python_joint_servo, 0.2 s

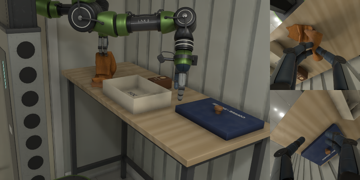R joints 43 -7 104 -30 -93 -98, 304 -475 137, 10 14 -98, 60 78 17, 55, tips 0 -36 146, 12 35 146, -12 36 146. L joints -40 -21 114 -43 -92 -91, 320 128 141, 4 4 -100, 64 77 5, 4, tips 0 10 143, 12 -12 145, -12 -11 145. Torso joints 842. Base. Camera -376 -1239 497, 51 79 -34, 85 -53 3
right.servo_j([0.759, -0.127, 1.813, -0.521, -1.622, -1.716])
right.gripper.move(0.055)
right.move_thumb(0.000, -0.036, 0.146)
right.move_index(0.012, 0.035, 0.146)
right.move_middle(-0.012, 0.036, 0.146)
left.servo_j([-0.698, -0.373, 1.993, -0.752, -1.607, -1.596])
left.gripper.move(0.004)
left.move_thumb(0.000, 0.010, 0.143)
left.move_index(0.012, -0.012, 0.145)
left.move_middle(-0.012, -0.011, 0.145)
torso.move(0.842)
base.move(0.000, 0.000, 0.000)

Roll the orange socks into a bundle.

right.move_index(0.012, 0.036, 0.146)
left.servo_j([-0.688, -0.375, 1.987, -0.750, -1.590, -1.605])
left.gripper.move(0.000)
left.move_thumb(0.000, 0.008, 0.142)
left.move_index(0.012, -0.011, 0.144)
left.move_middle(-0.012, -0.008, 0.144)
